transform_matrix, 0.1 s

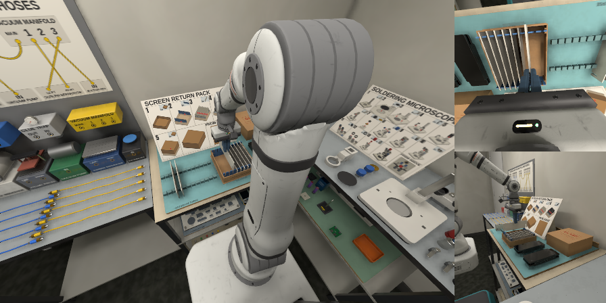R 436 -61 133, 0 0 -100, 0 100 0, 2. Base. Head -23 46. Camera -2 119 612, 64 -27 -72, -39 -92 0
matrix: -1.000 0.002 0.000 0.436 0.002 1.000 0.004 -0.061 0.001 0.004 -1.000 0.133; gripper: 0.002
base: 0.000 0.000 0.000
head: -0.399 0.809

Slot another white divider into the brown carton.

matrix: -1.000 0.002 -0.001 0.436 0.002 1.000 0.002 -0.061 0.001 0.002 -1.000 0.123; gripper: 0.000
